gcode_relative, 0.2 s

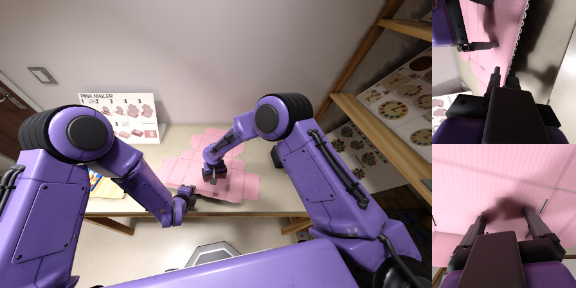R 470 -65 15, 0 0 -100, -1 -100 0, 89. L 405 51 50, 63 -26 -73, -68 27 -68, 19. Base. Camera 124 -13 697, 63 -11 -76, -17 -99 0

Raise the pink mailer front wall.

T1 G91 G1 X-0.3 Y0.6 Z-0.6 A0.0 B0.0 C0.0 S89.7
T2 G91 G1 X3.0 Y-1.3 Z-4.2 A0.3 B0.5 C-0.1 S17.3
